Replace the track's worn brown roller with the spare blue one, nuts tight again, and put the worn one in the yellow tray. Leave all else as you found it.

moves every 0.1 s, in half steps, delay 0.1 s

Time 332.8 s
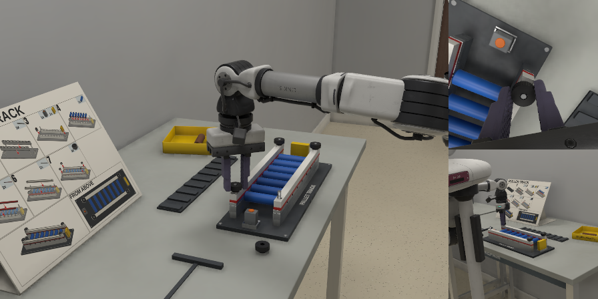C519 R506611512500600501400500493027e579554459

R502500501500626500500
R502500501500628500500
R502500501500628500500e493532494
R502500499500628500500
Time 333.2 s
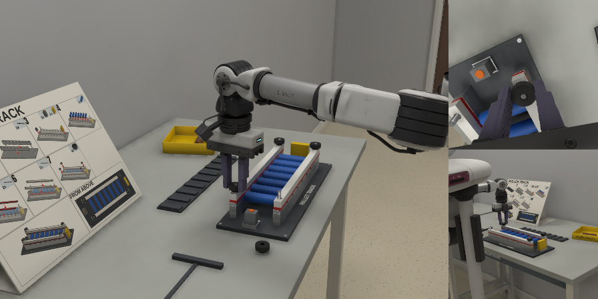C519 R505612512501600500431500573027e578560458

R502500499500628500500
R504500499500628500500
R504502499500628500500
R505500497500628500500
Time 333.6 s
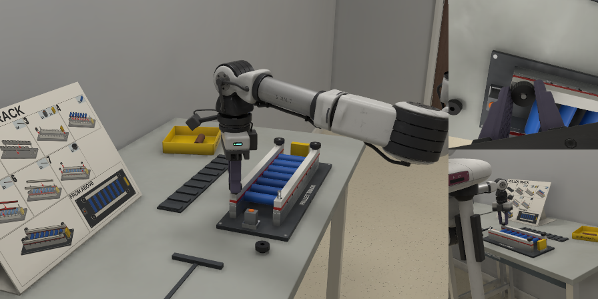C519 R505612513500600500513500599027e577564457

R505500497500628500500
R503502497498628499500
R504502495498628499500
R504502495498628499500e500500500
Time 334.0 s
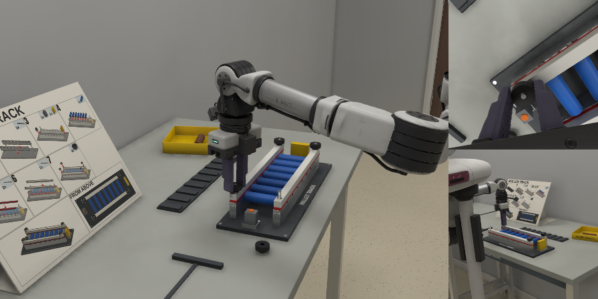C519 R506612513499600500586500552027e576568457

R502502494498628499500e502492501
R502502494498628499500
R500502494498626499500
R500502494498626501500
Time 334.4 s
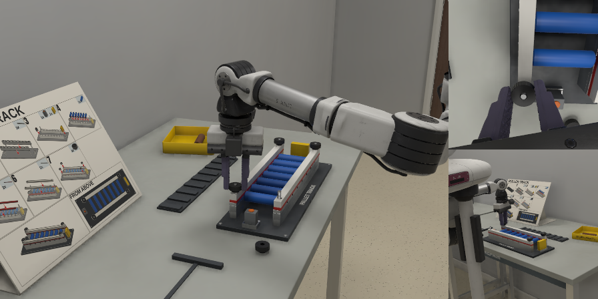C519 R506612513500600501594500466027e576568457

R499502496498628501500e502496499
R499502496498628501500e504484499
R501502498498620499500
R501502498498580499500
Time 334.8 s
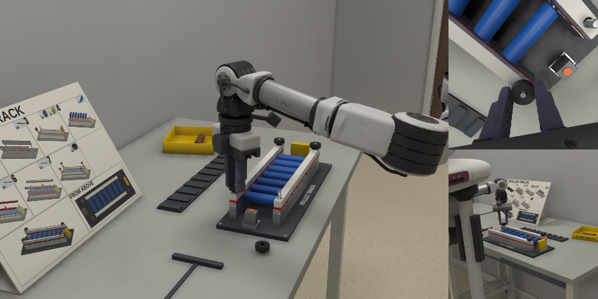C519 R506612512499600500536500407026e576568457

R501502498500536500500
hold
hold
R501502498500502500515
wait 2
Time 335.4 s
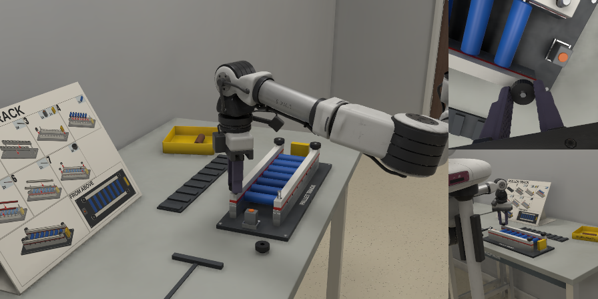C519 R506612512499600500521501402026e576568457

hold
hold
hold
R500496500
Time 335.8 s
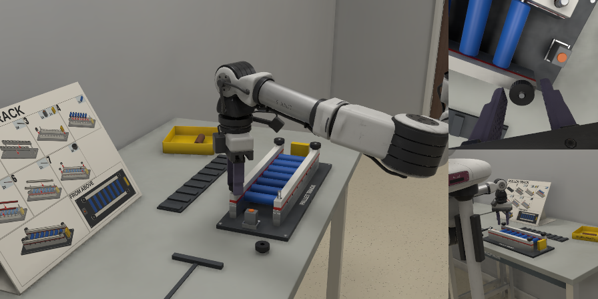C519 R506612512499600500521501402041e576568457

R500484500
R500470500
R503466497500488500500
R505468489500468500503e513462500
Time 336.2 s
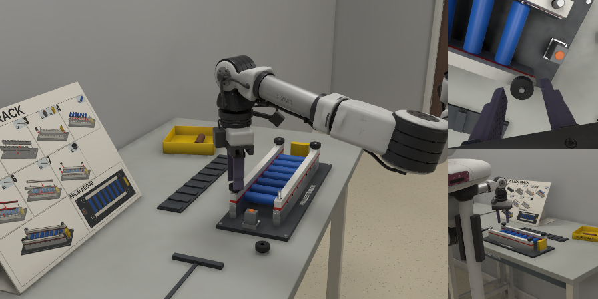C519 R506607512499600500523500403041e576566457

R510474472500438500500e525456493
R514478458500414500500
R519488449501396498500
R518498447501388498500
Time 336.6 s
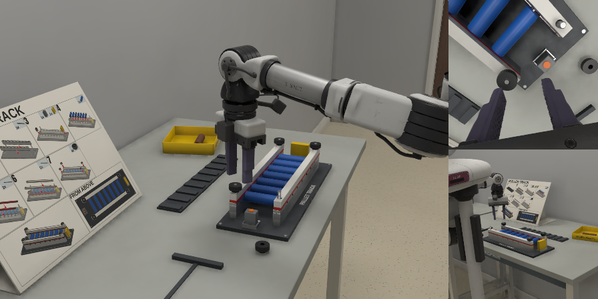C519 R509603505499600500570500429044e583559455

R520502445500384500500
R522500446500384500500
R522498446500384500500
R520498445500384500500
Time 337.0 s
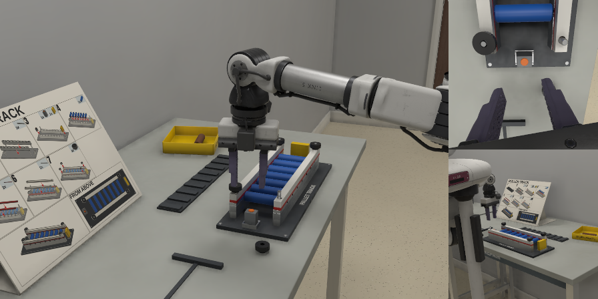C519 R513603494500600500600500502044e592554451

R518500447500384500500
R517504449500386500500
R513524454500396500500e531496488
R511544464500410500500e520528481
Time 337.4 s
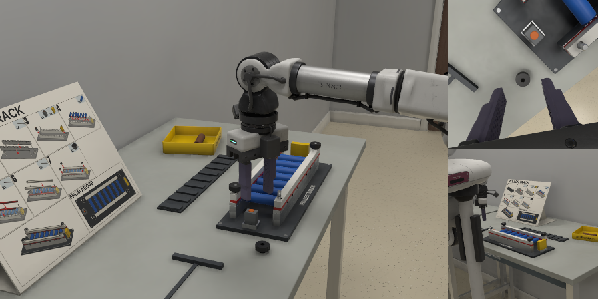C519 R516605483500600500570500572044e600550448

R507566475500426500500
R505572483500440500500
R503560490500456500500
R502540494500472500500
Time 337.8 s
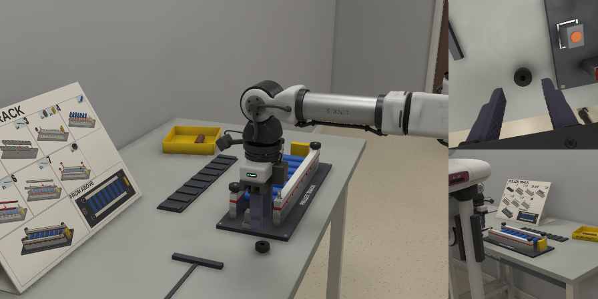C519 R517618479501600500532500595044e601556446

R501520498500486500500
hold
hold
hold
R502512501
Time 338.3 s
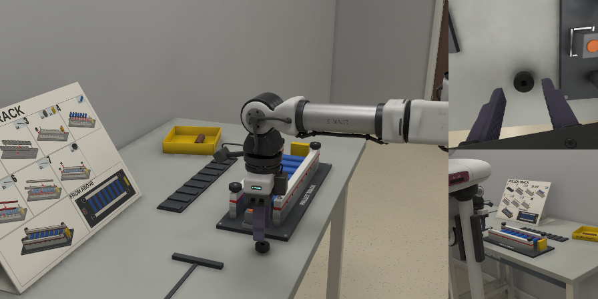C519 R517620479501600500526500597044e601557445

R502522501
R502532499
R502534499
R502530499
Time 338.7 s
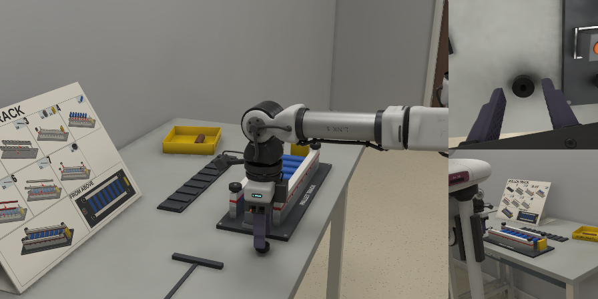C519 R518626479501600500526500597044e601559445

R502520501
R500508500
hold
hold
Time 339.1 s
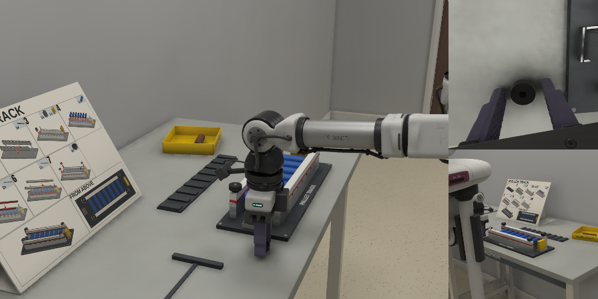C519 R518628479501600500526500597044e601561444

R500500500500500500460
R500500500500500500460
R500500500500500500460
hold
R500500500500500500465
hold
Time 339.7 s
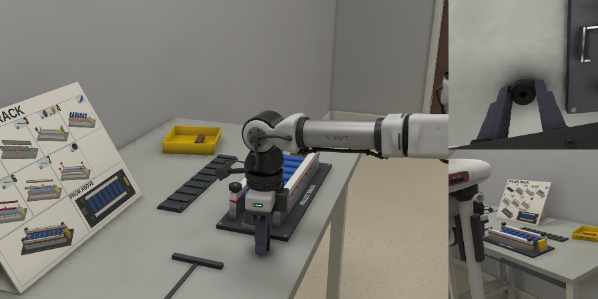C519 R518628479501600500526500597027e601561444

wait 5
R500492500
R500484500
R500476500
R502472501
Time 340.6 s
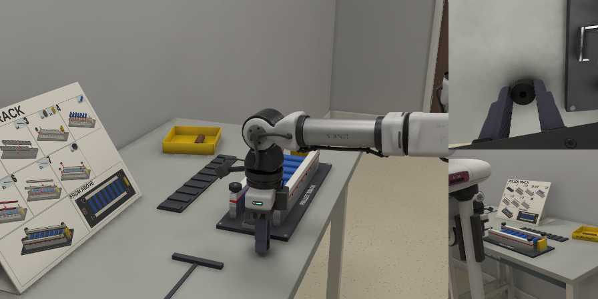C519 R518626479500600500526500597027e601559445

R502466501500494500500
R501456502500484500500
R502432507500470500500
R504412509500458500500e504456514
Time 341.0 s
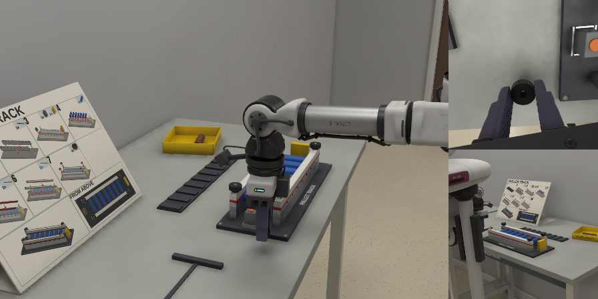C519 R518618480500600500519500598027e602554446

R506414516500442500500e502474509
R508432523500428500500e500480508
R512462531501412498500e495498503
R514482537501400498500e497494503
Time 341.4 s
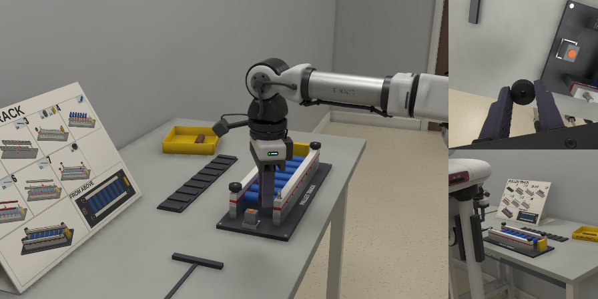C519 R519603483500600500476500597027e603550448

R515498540500394500500e494506500
R517500542498392499500e495496503
R519502543500392500500e492508500
R516502544500392500500e495496503
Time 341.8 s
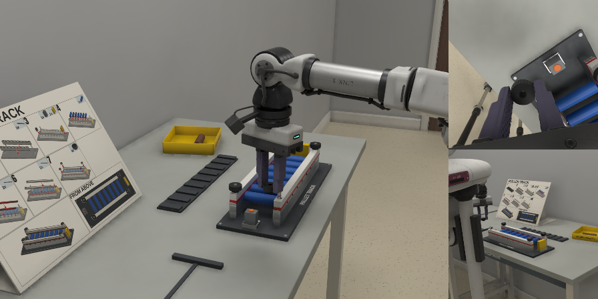C519 R523602491500600500417500556027e602550448

R516504544500394500500e493502502
R519508543501398498500e493498504
R518516539502416499500e495500503
R513524529500436500500e497494503
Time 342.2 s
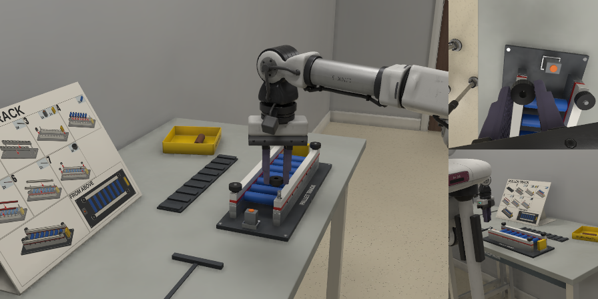C519 R527603500500600500401500487027e600549448

R507522519500464500500
R504514509500484500500
hold
hold
